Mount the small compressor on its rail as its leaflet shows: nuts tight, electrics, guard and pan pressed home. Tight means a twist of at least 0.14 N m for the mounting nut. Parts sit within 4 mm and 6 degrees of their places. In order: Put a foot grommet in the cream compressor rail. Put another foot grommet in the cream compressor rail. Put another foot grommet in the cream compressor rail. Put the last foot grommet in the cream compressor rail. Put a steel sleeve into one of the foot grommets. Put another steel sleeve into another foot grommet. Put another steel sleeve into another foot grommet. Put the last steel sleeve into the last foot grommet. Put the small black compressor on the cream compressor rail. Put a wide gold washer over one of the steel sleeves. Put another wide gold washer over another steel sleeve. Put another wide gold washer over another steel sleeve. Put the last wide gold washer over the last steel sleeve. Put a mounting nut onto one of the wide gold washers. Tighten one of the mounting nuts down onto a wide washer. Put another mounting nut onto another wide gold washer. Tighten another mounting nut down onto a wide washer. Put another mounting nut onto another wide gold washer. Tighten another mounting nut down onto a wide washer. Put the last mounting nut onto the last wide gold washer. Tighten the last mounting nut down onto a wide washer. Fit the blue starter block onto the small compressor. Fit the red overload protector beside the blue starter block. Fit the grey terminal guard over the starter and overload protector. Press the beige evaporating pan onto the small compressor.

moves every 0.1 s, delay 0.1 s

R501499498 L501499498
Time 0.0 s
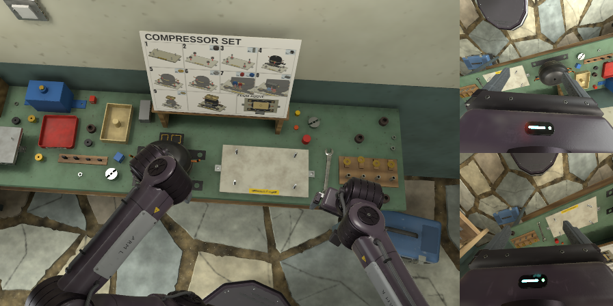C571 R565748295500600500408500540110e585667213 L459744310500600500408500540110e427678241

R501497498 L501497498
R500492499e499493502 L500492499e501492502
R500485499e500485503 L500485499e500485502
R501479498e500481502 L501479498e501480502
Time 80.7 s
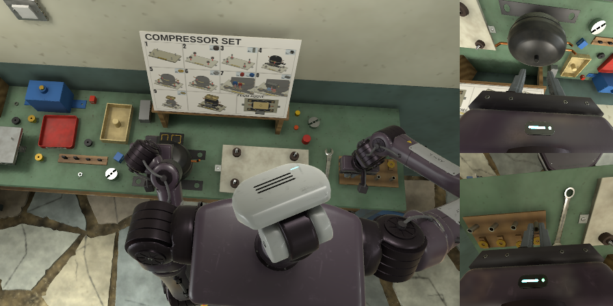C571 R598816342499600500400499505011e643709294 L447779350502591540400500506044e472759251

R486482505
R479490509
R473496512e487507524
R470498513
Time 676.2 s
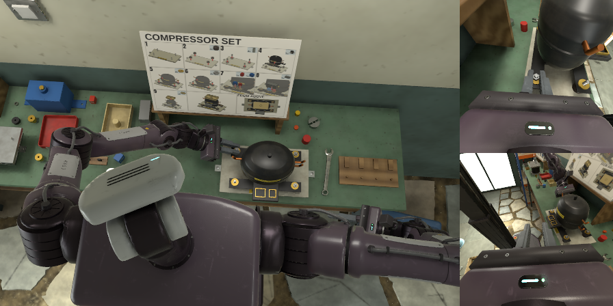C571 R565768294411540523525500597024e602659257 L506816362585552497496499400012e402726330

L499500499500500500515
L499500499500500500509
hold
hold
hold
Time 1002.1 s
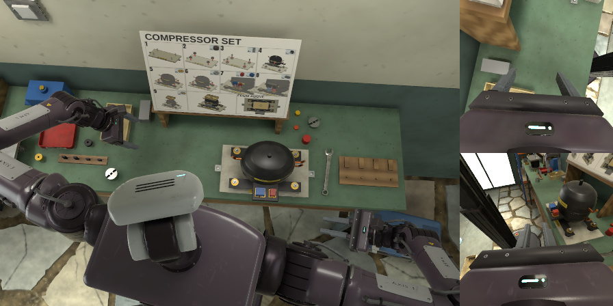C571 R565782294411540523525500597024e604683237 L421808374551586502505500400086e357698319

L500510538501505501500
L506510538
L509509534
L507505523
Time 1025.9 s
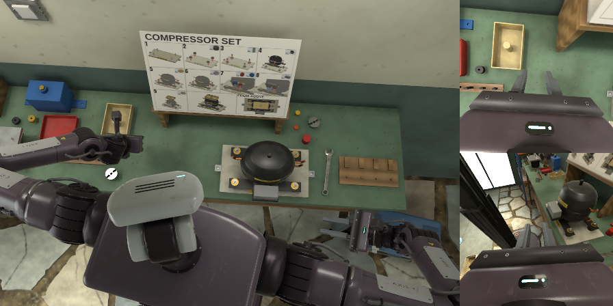C571 R565783294411540523525500597024e604683238 L417803371504588547600500492038e353701310

L473516528488500501500
L474516529488500501500
L476515527489500501500
L483510519493500501500
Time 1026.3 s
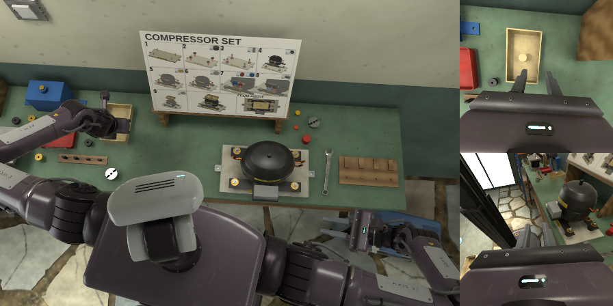C571 R565783294411540523525500597024e604683238 L405811384503595531600499491038e357709316

L490505511
L492503508
L493503507500500500500
L496502504
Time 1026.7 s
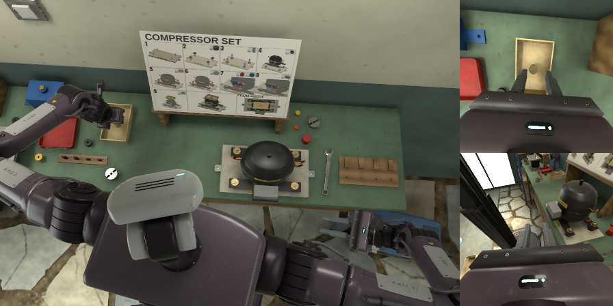C571 R565783294411540523525500597024e604683237 L400814389503596526600500491038e358712318

hold
hold
hold
hold
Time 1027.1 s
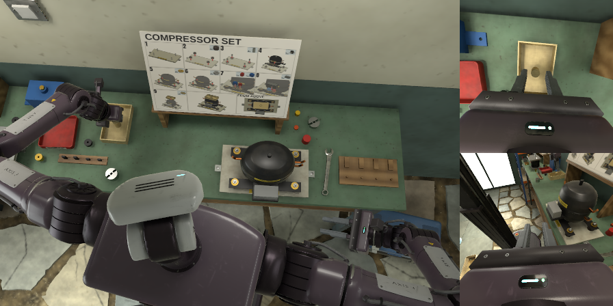C571 R565783294411540523525500597024e604683237 L399814390503596526600500491038e358712318

hold
hold
L500500500
hold
L500499499
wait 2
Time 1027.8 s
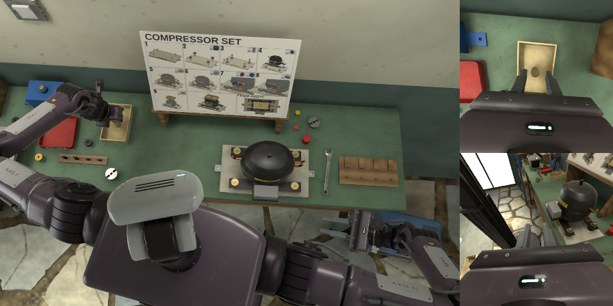C571 R565783294411540523525500597024e604683237 L400814390503596526600500492038e358712318

L500502499500500500495
L500505499
L500508499
L499511500499499501505
L499512500
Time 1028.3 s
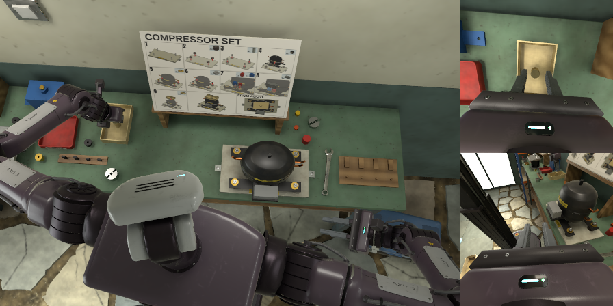C571 R565783294411540523525500597024e604683237 L400817390502597526600500492033e360715319

L500511499500500500500
L500511498
L499510499
L500508500
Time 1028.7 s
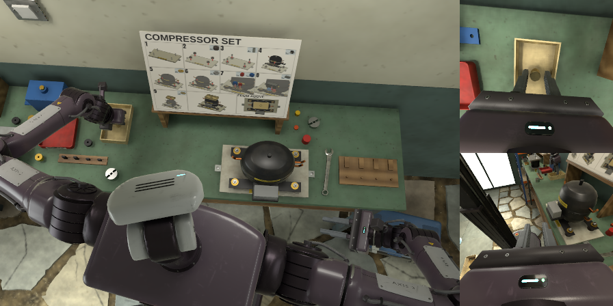C571 R565783294411540523525500597024e604683237 L399822390502597525600500492033e361717319

L500506500
hold
hold
hold
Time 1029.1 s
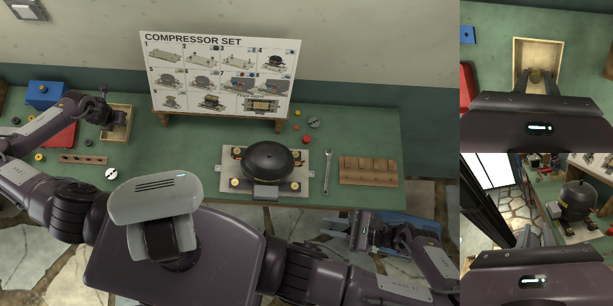C571 R565783294411540523525500597024e604683237 L399825391502597525600500492033e361719320

L499499499
L498499499
hold
hold
hold
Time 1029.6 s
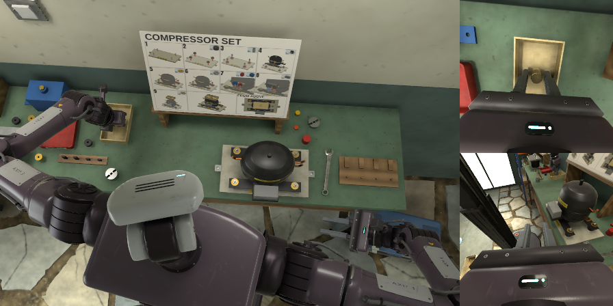C571 R565783294411540523525500597024e604683237 L399824391502597525600500492033e361718319

L500499499500500500467
hold
hold
hold
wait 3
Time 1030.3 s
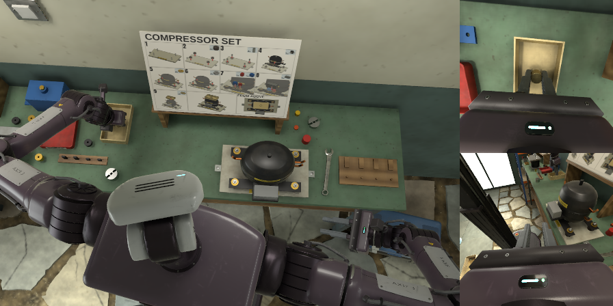C571 R565783294411540523525500597024e604683237 L399824391502597525600500492021e361718319

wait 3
L499497499
L499494499
L500493499
L500492497
L501483493
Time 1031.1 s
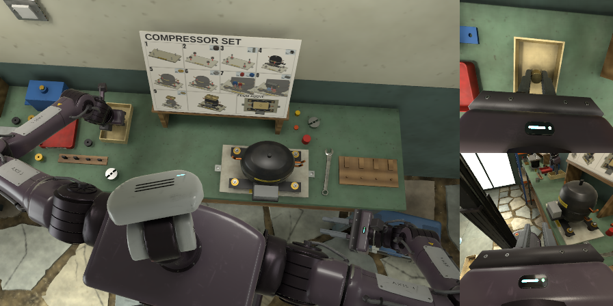C571 R565783294411540523525500597024e604683237 L399822390502597525600500492021e360717319

L503475488500502500500
L507473481500504500500
L511475475500505499500
L513477470500506499500
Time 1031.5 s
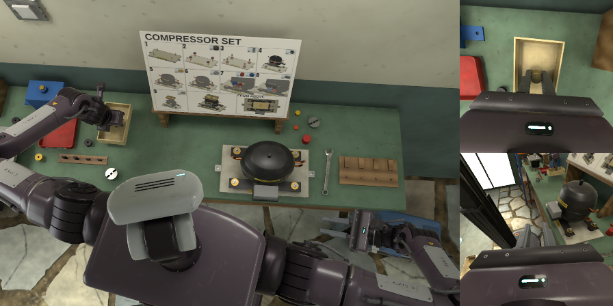C571 R565783294411540523525500597024e604683237 L402812384503597526599500488021e356708315

L514478469500507500500
L514478469500507500500
L514477469500507500500
L514478470500507500500
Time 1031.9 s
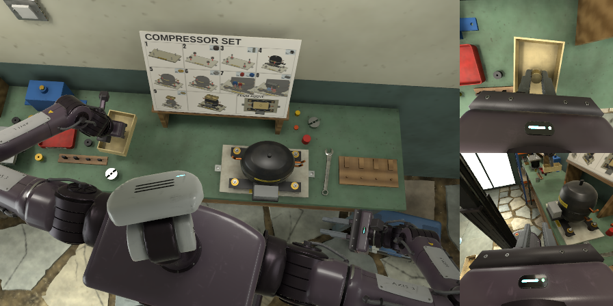C571 R565783294411540523525500597024e604683238 L408802370506597525597500478021e353698310

L515480472500508500500
L518483477500510499500
L521485483500512499500
L524487488500515500500
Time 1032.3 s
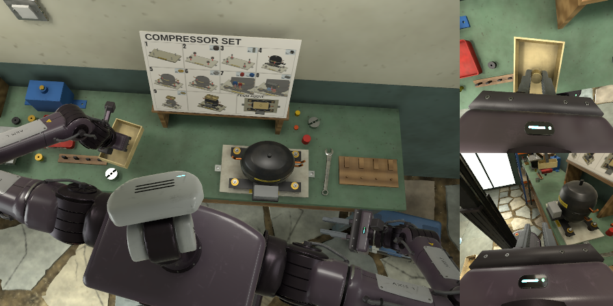C571 R565783294411540523525500597024e604683238 L416794359510596525593500464021e352693307

L527488491500516500500
L528488492500516500500
L527489491499517500500
L527489491500517500500
